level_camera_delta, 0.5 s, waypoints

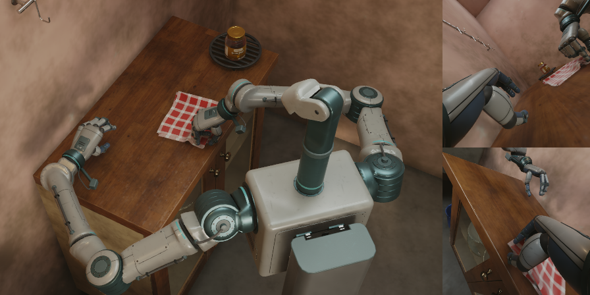R -30 1443 1141, -4 100 0, -100 -4 0, 8, tips 14 28 122, 15 67 123, 6 36 87, -8 32 78, -18 33 70. L -307 1401 1130, 35 64 68, -30 76 -57, 41, tips 15 -16 122, 21 -73 123, 4 -72 123, -13 -73 120, -28 -79 107. Camera 2358, 1 79 61, 100 -1 0

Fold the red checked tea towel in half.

R500489500500500494492t502515496i502487498m500497492r500498493l502498492 L500500500500500500499t499500500r500500500l500500500
